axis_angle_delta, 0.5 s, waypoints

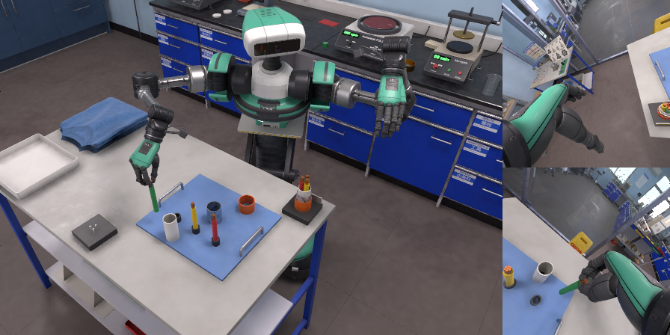R 610 -312 1027, 4 -1 -100, 94 -33 4, 3, tips 16 37 124, 23 55 125, 6 54 125, -10 40 58, -21 40 52. L 460 380 1245, 0 0 -100, -100 0 0, 96, tips 15 12 123, 21 -106 124, 4 -106 125, -13 -107 122, -28 -104 102. Base. Camera 1548 201 1932, -75 -14 -64, -19 98 0

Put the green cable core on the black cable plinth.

right position: 4.6 -11.6 0.1; rotation: -0.12 -0.45 -0.88 2.2; gripper: 0.0; thumb: 0.0 1.1 -0.4; index: -0.1 -0.5 -0.2; middle: 0.0 -0.5 -0.3; ring: -0.1 0.1 -0.2; little: 0.0 0.1 -0.1
left position: 0.0 0.0 0.0
